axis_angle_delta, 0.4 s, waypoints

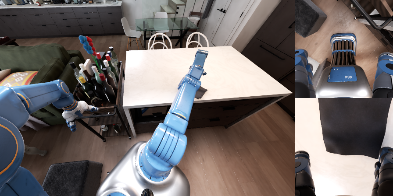R 151 -832 104, -2 -12 -99, 17 98 -12, 115, tips 0 -72 115, 15 70 118, -16 70 118. L 447 -26 194, 0 0 -100, 0 -100 0, 115, tips 0 72 116, 15 -71 117, -15 -71 117. Camera 29 -58 684, 39 -47 -79, -77 -64 0

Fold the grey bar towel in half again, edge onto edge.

right position: 0.2 -0.1 -0.6; rotation: -1.00 0.08 0.01 1.4; thumb: 0.0 0.0 0.0; index: 0.0 0.0 0.0; middle: 0.0 0.0 0.0
left position: 0.0 0.0 0.0
